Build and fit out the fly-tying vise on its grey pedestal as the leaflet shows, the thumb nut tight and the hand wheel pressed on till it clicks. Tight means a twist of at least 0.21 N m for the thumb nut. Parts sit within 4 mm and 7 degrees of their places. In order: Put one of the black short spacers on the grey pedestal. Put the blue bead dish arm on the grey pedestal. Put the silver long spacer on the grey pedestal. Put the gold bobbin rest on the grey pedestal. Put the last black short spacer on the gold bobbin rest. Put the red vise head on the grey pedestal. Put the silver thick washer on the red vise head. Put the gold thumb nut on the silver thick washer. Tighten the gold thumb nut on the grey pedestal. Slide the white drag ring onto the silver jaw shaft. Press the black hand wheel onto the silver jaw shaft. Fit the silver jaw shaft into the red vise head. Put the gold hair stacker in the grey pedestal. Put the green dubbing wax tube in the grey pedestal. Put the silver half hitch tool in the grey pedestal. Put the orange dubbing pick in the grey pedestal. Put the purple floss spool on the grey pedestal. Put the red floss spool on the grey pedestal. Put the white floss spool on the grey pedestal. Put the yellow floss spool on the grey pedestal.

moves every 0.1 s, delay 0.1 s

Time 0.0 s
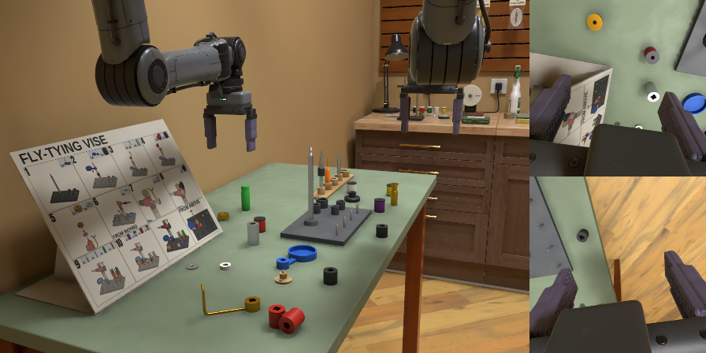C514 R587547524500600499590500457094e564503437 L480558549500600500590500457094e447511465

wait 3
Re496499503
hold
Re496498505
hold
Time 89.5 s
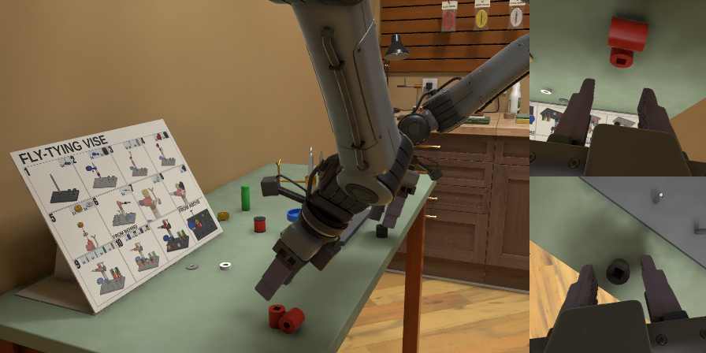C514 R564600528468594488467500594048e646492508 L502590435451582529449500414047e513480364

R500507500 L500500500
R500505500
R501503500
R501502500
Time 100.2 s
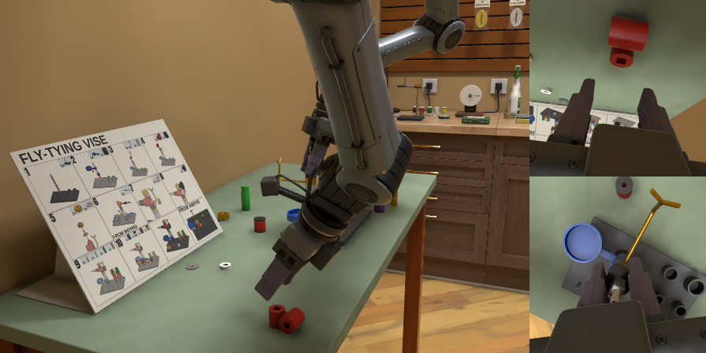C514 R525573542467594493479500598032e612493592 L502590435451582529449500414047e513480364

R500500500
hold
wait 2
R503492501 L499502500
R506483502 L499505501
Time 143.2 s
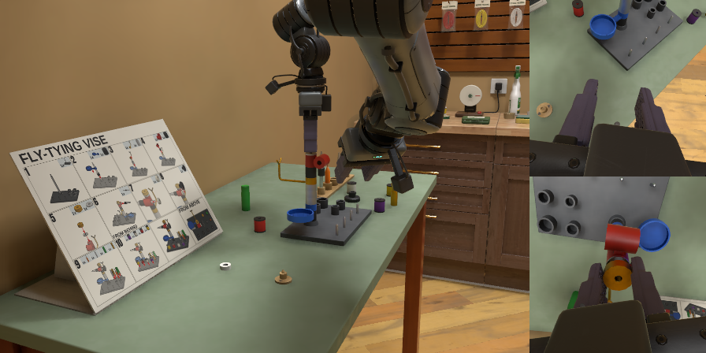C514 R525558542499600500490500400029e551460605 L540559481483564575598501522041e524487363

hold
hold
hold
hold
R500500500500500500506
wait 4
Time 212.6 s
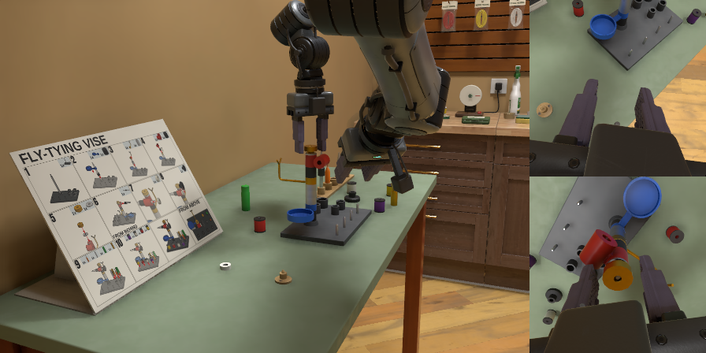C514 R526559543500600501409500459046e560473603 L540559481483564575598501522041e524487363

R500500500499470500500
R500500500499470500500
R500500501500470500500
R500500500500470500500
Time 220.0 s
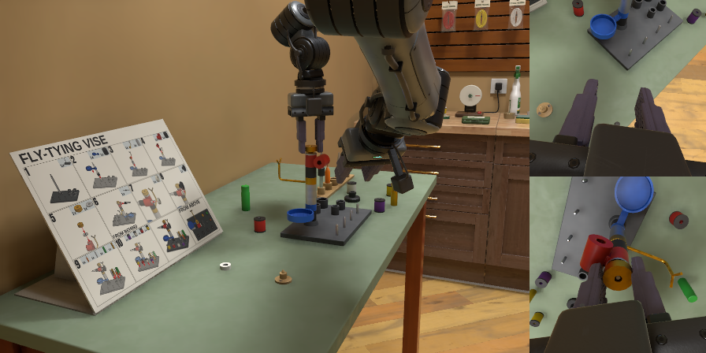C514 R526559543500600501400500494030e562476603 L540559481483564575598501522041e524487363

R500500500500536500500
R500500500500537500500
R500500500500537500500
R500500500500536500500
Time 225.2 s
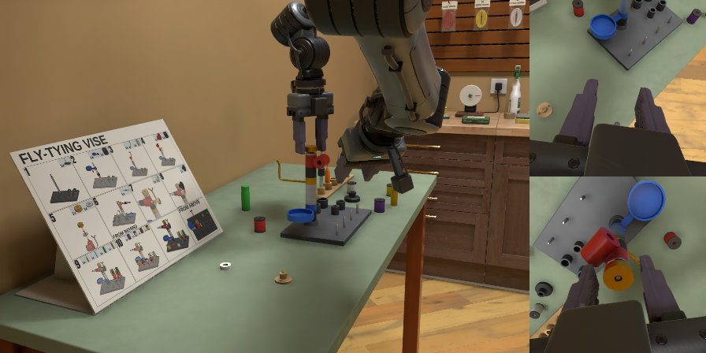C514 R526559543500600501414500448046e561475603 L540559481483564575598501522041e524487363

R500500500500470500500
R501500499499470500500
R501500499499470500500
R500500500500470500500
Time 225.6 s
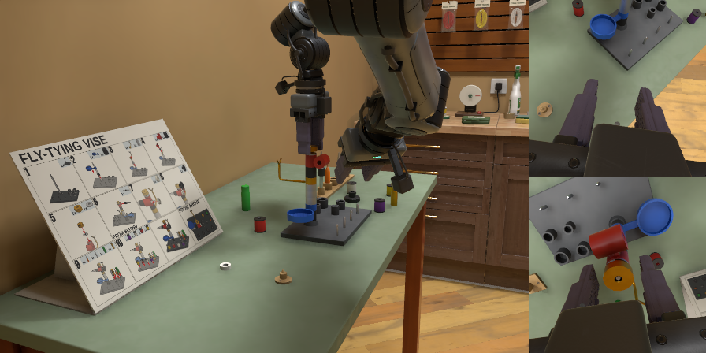C514 R525559542500600500447500415046e560473603 L540559481483564575598501522041e524487363

R499500501500470500500
R499500501500476500500
R500500500500488500500
hold
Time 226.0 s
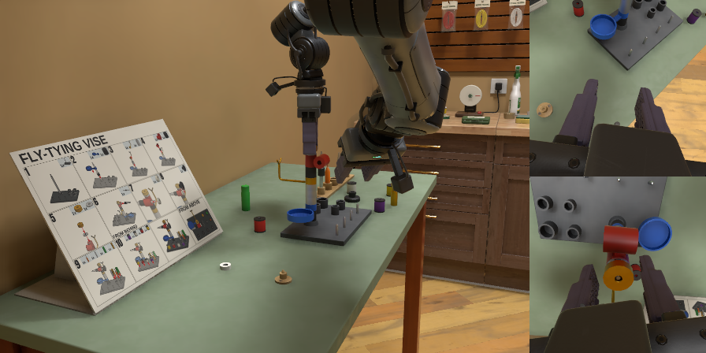C514 R525559542500600500487500401046e560472604 L540559481483564575598501522041e524487363

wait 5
R500500500500500500497
hold
hold
hold
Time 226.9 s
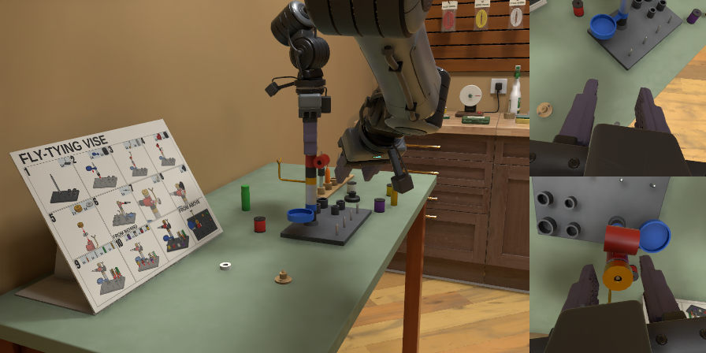C514 R525559542500600500489500401046e559472604 L540559481483564575598501522041e524487363

R500500500500500500497
hold
R500500500500500500497
hold
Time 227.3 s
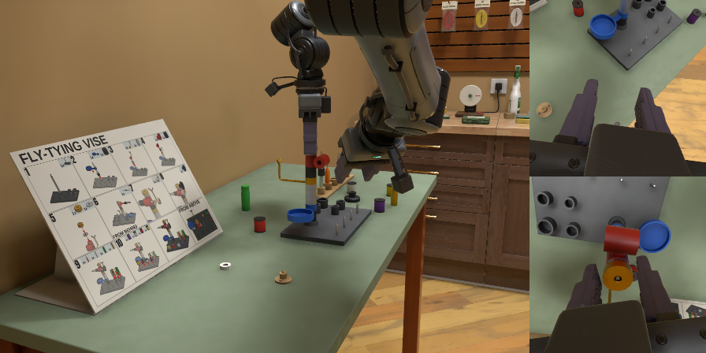C514 R525559542500600500489500401040e559472604 L540559481483564575598501522041e524487363

R500500500500500500497
hold
R500500500500500500497
hold
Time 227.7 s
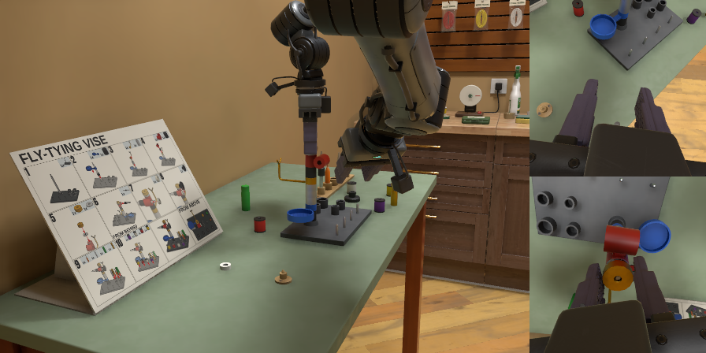C514 R525559542500600500489500401034e559472604 L540559481483564575598501522041e524487363

R500500500500500500497
hold
R500500500500500500497
R500500500500500500497
R500500500500500500497
R500500500500500500497
hold
hold
R500500500500500500497
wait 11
R500500500500508500500
R500500500500523500500
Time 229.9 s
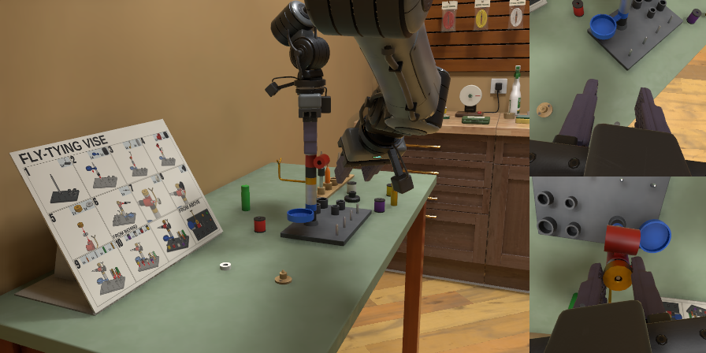C514 R525559542500600500489500401030e559472604 L540559481483564575598501522041e524487363

R500500500500535500500
R500500500500539500500
R500500500500539500500
R500500500500539500500
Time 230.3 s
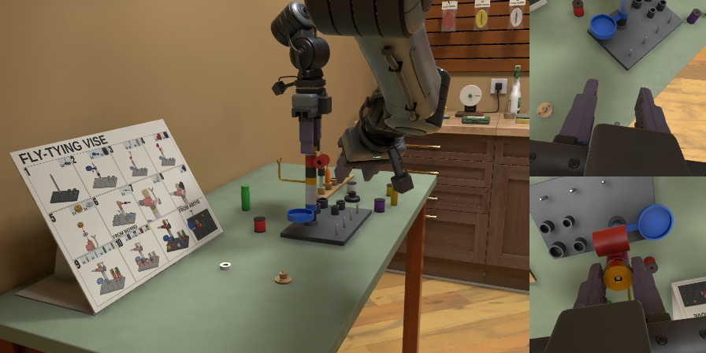C514 R525559542500600500446500416030e561474603 L540559481483564575598501522041e524487363

R500500500500539500500
R500500500501539500500
R500500500501539500500
R500500500500538500500
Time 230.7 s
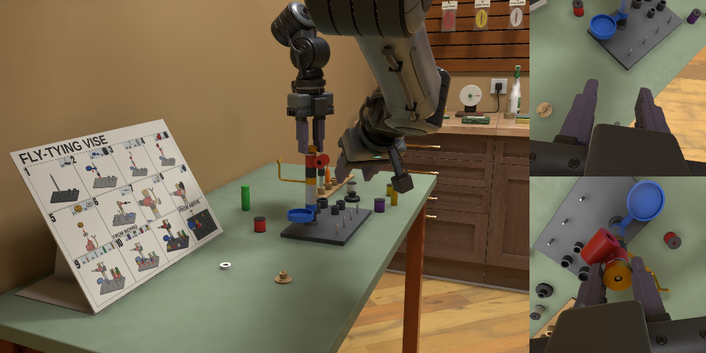C514 R526560543500600501408500461030e562476603 L540559481483564575598501522041e524487363

R500500500500538500500
R500500500500539500500
R500500500500539500500
R500500500500539500500
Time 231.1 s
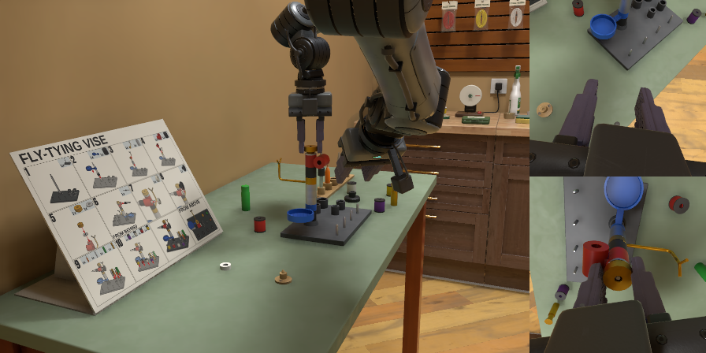C514 R526560543500600501402500519030e563478602 L540559481483564575598501522041e524487363

R500500500500539500500
R500500500500539500500
R500500500500539500500
R500500500500539500500
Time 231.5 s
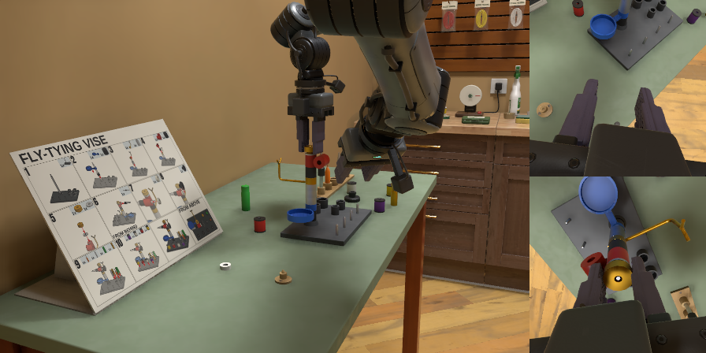C514 R527560542501600500430500571030e565479601 L540559481483564575598501522041e524487363

R500500500500539500500
R500500500501539500500
R500500500501539500500
R500500500500531500500
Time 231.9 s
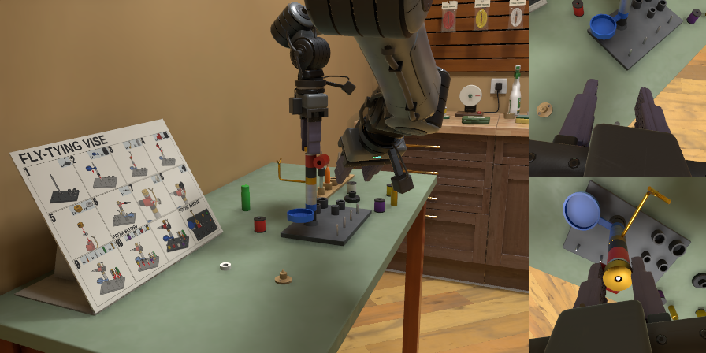C514 R527560542501600500482500598030e565479601 L540559481483564575598501522041e524487363

R500500500500516500500
hold
hold
R500500500500500500516
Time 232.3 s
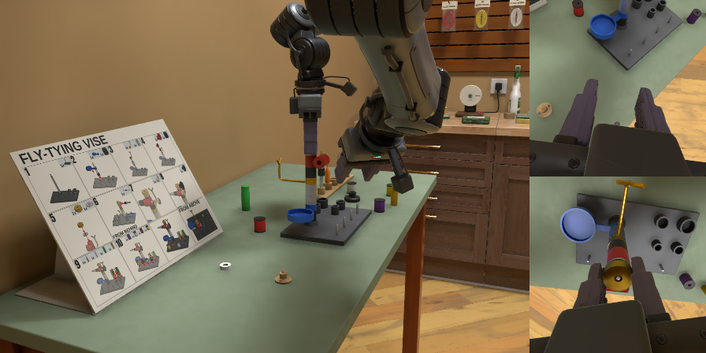C514 R527560542501600500511500599030e564479601 L540559481483564575598501522041e524487363

hold
hold
hold
hold
hold
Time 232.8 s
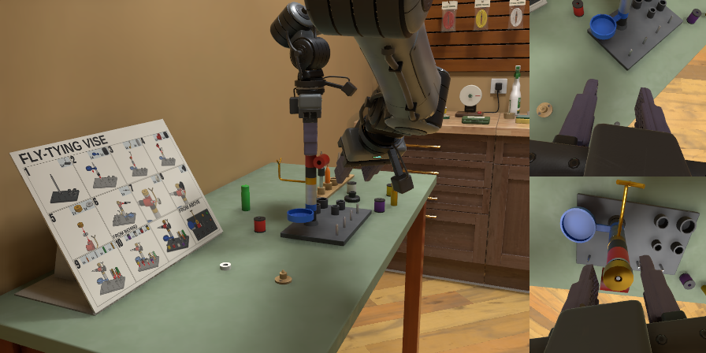C514 R527560542501600500511500599046e564479601 L540559481483564575598501522041e524487363

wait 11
R500500500500494500500
R500500500500482500500
R500500500500473500500
R500500500500470500500
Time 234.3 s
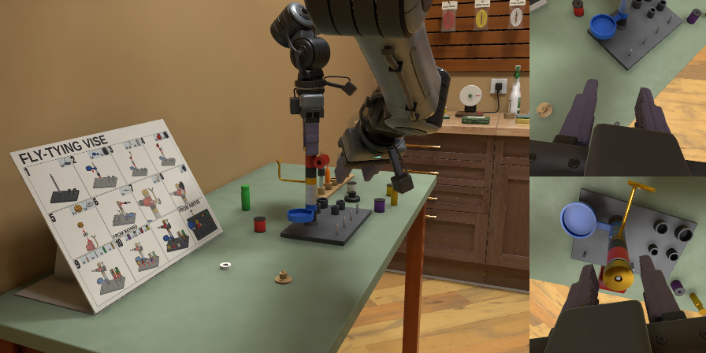C514 R527560542501600501493500600046e564479601 L540559481483564575598501522041e524487363

R499500500500470500500
R499500500500470500500
R500500500500470500500
R501500500500470500500
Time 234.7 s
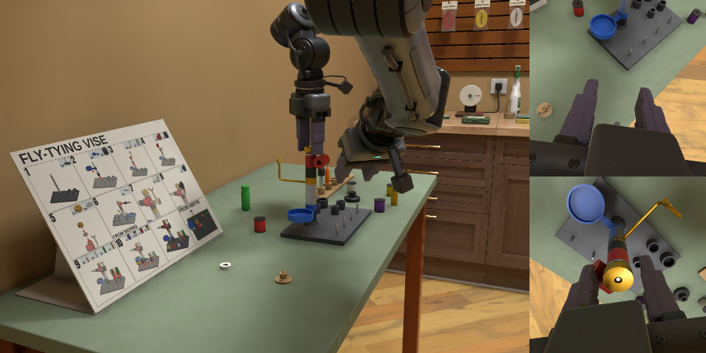C514 R526560542501600501449499586046e563478602 L540559481483564575598501522041e524487363

R500500500500470500500
R500500500499470500500
R500500500499470500500
R500500501500470500500
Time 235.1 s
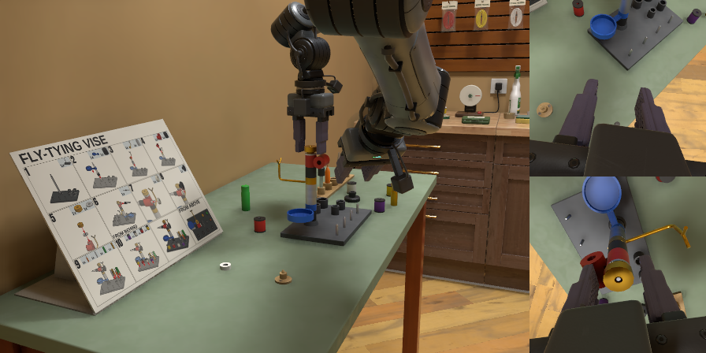C514 R526560542500600500416500554046e563477602 L540559481483564575598501522041e524487363

R500500501500470500500
R500500500500470500500
R500500500500470500500
R500500500500470500500
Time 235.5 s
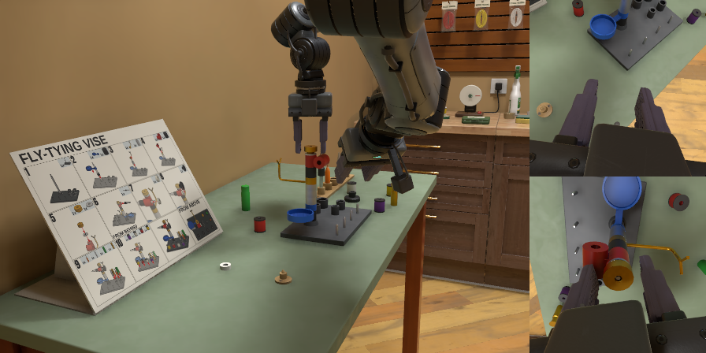C514 R526560543500600500401500510046e563476603 L540559481483564575598501522041e524487363

R500500500500470500500
R500499500500470500500
R500499499500470500500
R500500500500470500500
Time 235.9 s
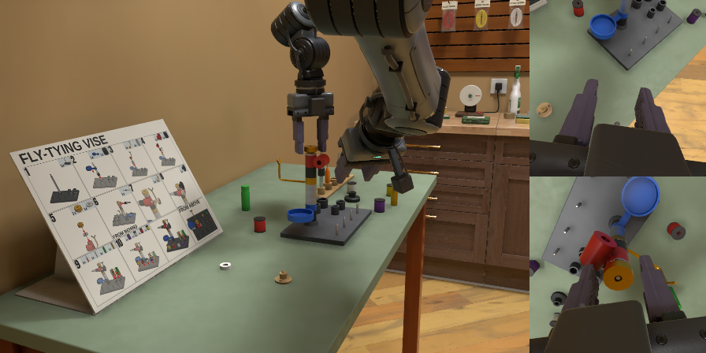C514 R526559543500600501407500464046e562475603 L540559481483564575598501522041e524487363

R500500500500470500500
R500500500500470500500
R500500500499470500500
R501500500499470500500
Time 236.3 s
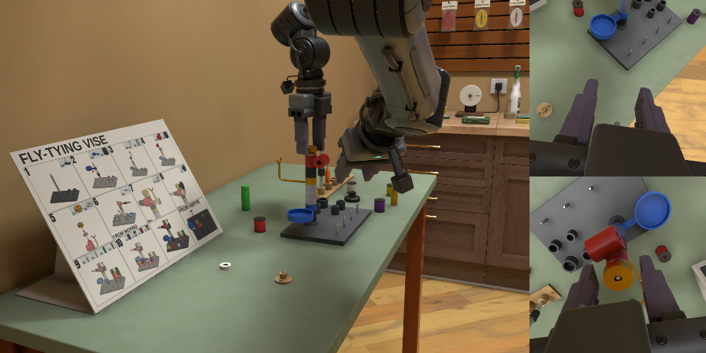C514 R525559542500600500433500426046e561474603 L540559481483564575598501522041e524487363

R501500500500470500500
R500500500500470500500
R499500500500470500500
R500500500500476500500
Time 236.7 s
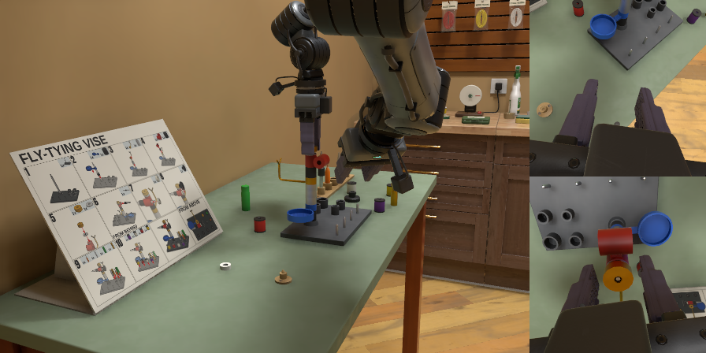C514 R525560542500600500473500404046e560473604 L540559481483564575598501522041e524487363

R500500499500488500500
hold
hold
hold
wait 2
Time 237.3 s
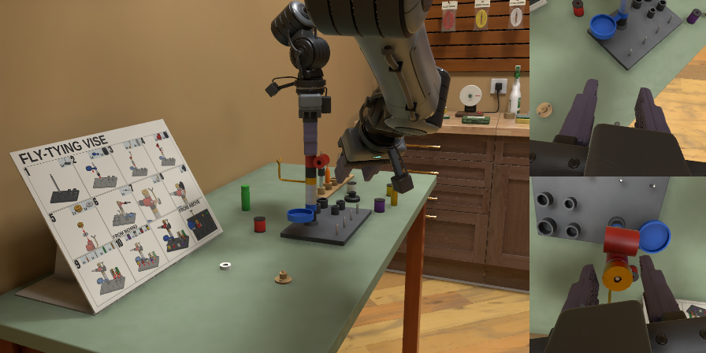C514 R525560542500600500489500401046e559472604 L540559481483564575598501522041e524487363

hold
R500500501500500500497
hold
hold
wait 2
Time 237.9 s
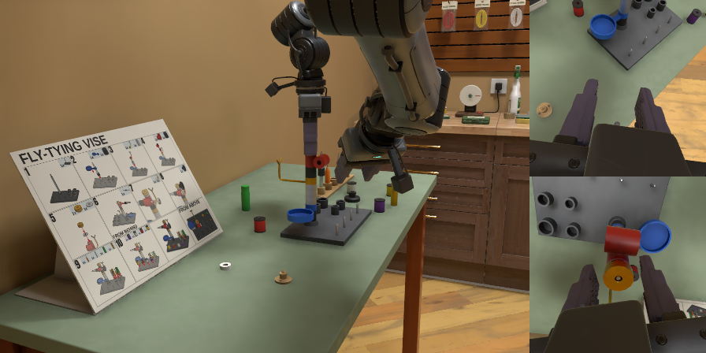C514 R525560542500600500489500401043e559472604 L540559481483564575598501522041e524487363

R500500500500500500497
hold
R500500500500500500497
hold
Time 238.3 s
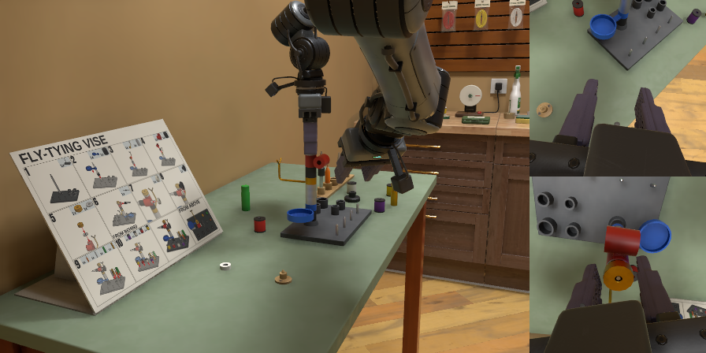C514 R525560542500600500489500401037e560472604 L540559481483564575598501522041e524487363

R500500500500500500497
hold
R500500500500500500497
hold
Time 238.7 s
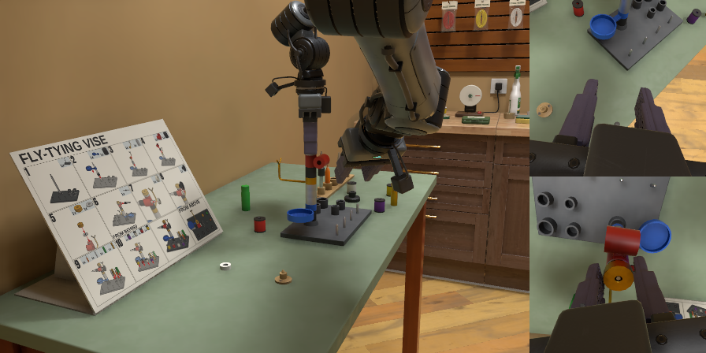C514 R525560542500600500489500401031e560472604 L540559481483564575598501522041e524487363

R500500500500500500497
hold
R500500500500500500497
R500500500500500500497
R500500500500500500497
hold
R500500500500500500497
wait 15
R500500500500508500500
R500500500500523500500
R500500500500535500500
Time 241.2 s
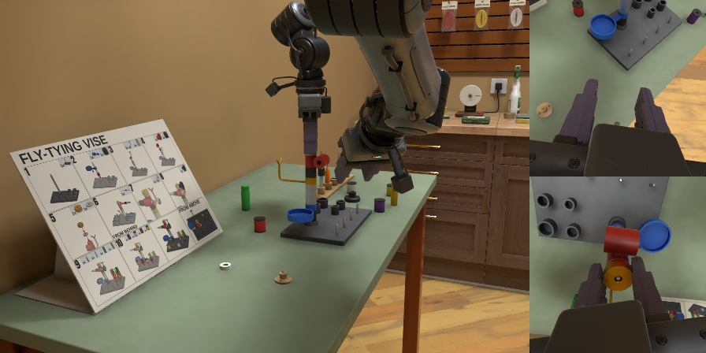C514 R525560542500600500484500401030e560472604 L540559481483564575598501522041e524487363

R500500500500539500500
R500500500500539500500
R500500500500539500500
R500500500501539500500
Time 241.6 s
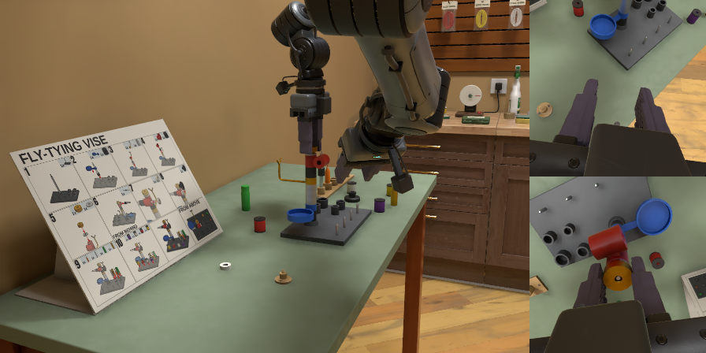C514 R525560542500600500434500425030e561474603 L540559481483564575598501522041e524487363

R500500499500539500497
R500500499500539500500
R500500500500539500500
R500500500500539500500
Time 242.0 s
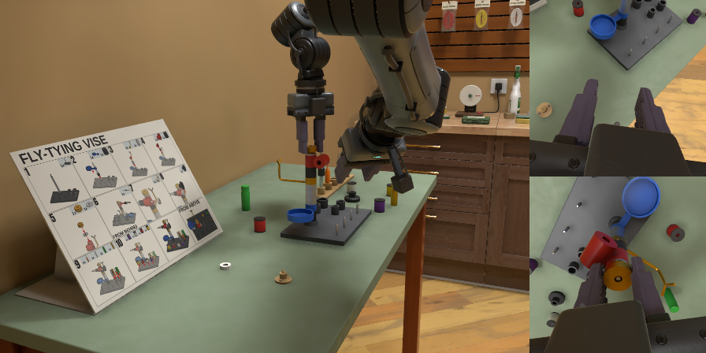C514 R526559543500600500403500475029e563476603 L540559481483564575598501522041e524487363

R500501501500539500500
R500501501501535500500
R500500500500524500500
R500500499500516499500
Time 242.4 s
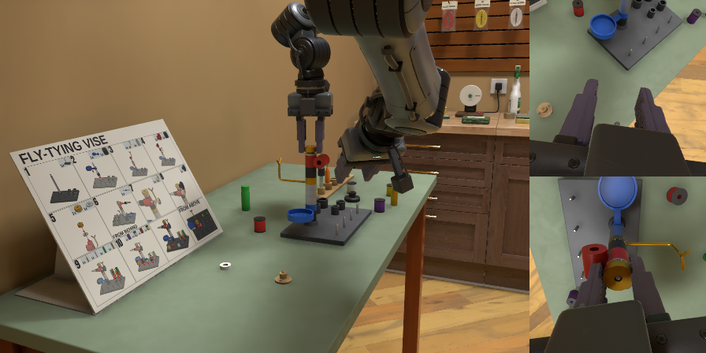C514 R526560543500600501405500531029e564478602 L540559481483564575598501522041e524487363

R500500500500513500497
R500500500500513500500
R500500500500513500500
R500500500500513500500
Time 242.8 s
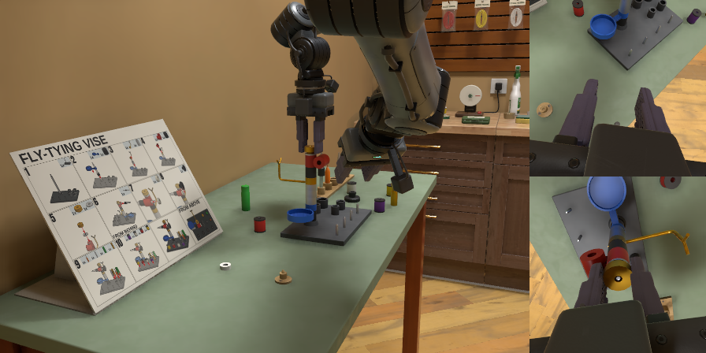C514 R526560543501600501414500551028e564479602 L540559481483564575598501522041e524487363

R500500500500514500500
R500500500500514500500
R500500500500514500500
R500500500500514500506
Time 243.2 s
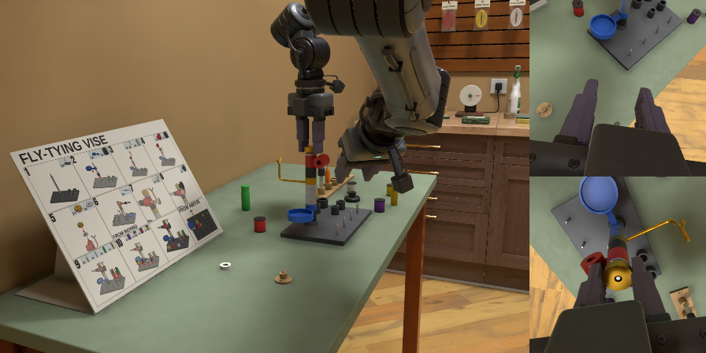C514 R526560542501600501426500567030e565479602 L540559481483564575598501522041e524487363

R500500500500513500500
R500500500500513500500
R500500500500514500500
R500500500500513500500
